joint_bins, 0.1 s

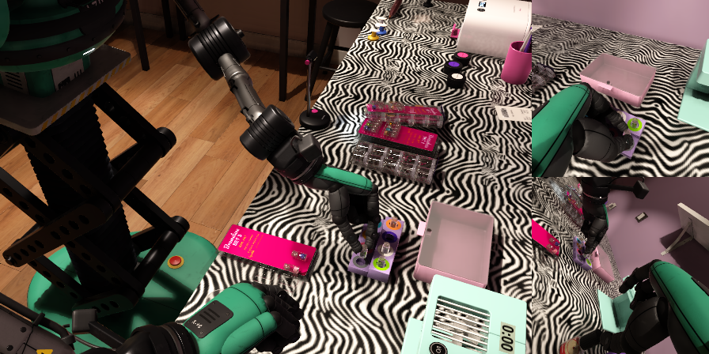R joints -59 116 28 83 26 45 35, 558 -320 115, 48 32 -82, 24 85 47, 40, tips 15 9 125, 15 84 126, 6 43 74, -10 40 66, -22 40 60. L joints 46 -1 -55 76 -13 -75 113, 608 -84 54, 40 -41 -82, -72 -69 -1, 0, tips 15 -37 125, 16 -57 126, 6 -44 68, -10 -41 60, -22 -40 55. Torso joints 230. Camera 658 -595 614, -28 70 -66, 93 37 0

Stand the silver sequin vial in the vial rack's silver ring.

128 128 128 128 128 128 128 104 128 128 128 128 128 128 128 128 128 128 128 128 128 128 128 128 128 128 127 128 129 128 1 128 128 128 128 128 128 128 128 128 128 128 128 128 128 128 128
